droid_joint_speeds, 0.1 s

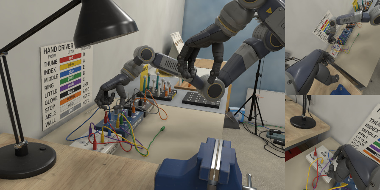R joints -3 50 -1 60 12 -71 14, 694 -108 141, 2 32 -95, 100 -6 0, 9, tips 17 30 107, 18 65 108, 6 44 74, -10 41 64, -22 40 58. L joints 48 79 -50 99 86 -93 -9, 480 168 338, 5 1 -100, -59 81 -2, 47, tips 15 -16 124, 21 -78 125, 4 -78 126, -12 -78 122, -27 -80 110. Torso joints 598. Base. Camera 745 901 500, -15 -95 -28, -99 14 6

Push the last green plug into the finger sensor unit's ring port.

[0.01, -0.41, -0.47, 1.04, -1.06, -0.93, 0.29, 0.90, 0.000, 0.000, 0.000, 0.000, 0.000, 0.000, 0.000, 0.000, 0.000, 0.000, 0.000, 0.012, 0.000, 0.000, 0.000, 0.00, 0.00, 0.00, -0.01, 0.00, 0.00, 0.00, 0.51, 0.000, 0.000, 0.000, 0.000, 0.000, 0.000, 0.000, 0.000, 0.000, 0.000, 0.000, 0.000, 0.000, 0.000, 0.000, 0.000, 0.000, 0.000, 0.00]
